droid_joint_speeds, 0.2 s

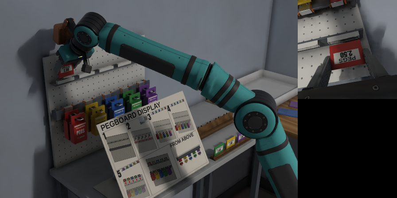R joints -40 23 49 -23 69 31, 813 528 1228, 70 11 -70, -16 99 0, 59. Camera -416 1041 1672, 75 -53 -40, -57 -82 0

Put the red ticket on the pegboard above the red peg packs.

[0.03, 0.05, -0.02, 0.02, -0.04, -0.02, 0.53]
